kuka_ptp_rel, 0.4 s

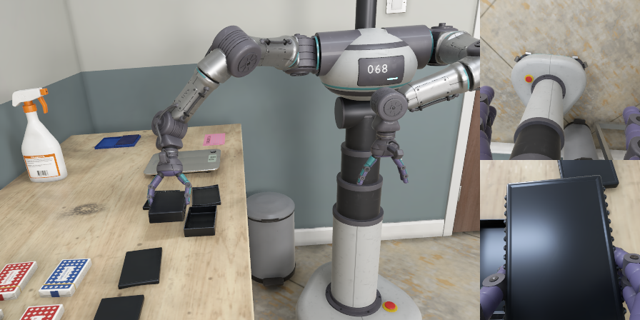R joints 109 38 -46 78 -81 55 143, 310 -511 58, 59 -2 -80, 3 -100 4, 63, tips 0 -37 96, 8 38 97, -8 38 97. L joints 90 3 71 96 88 71 4, 273 -40 57, 0 0 -100, 0 -100 0, 83, tips 0 50 96, 8 -49 97, -8 -49 97. Torso joints 306. Camera 1032 -346 430, -93 -1 -37, 2 100 -7

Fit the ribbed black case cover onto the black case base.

R: PTP_REL {A1 6.02, A2 -7.06, A3 4.08, A4 22.76, A5 19.13, A6 -2.60, A7 -22.77}
R: GRIP(48.3)
L: PTP_REL {A1 -0.01, A2 -0.04, A3 0.00, A4 -0.08, A5 0.03, A6 0.01, A7 -0.04}
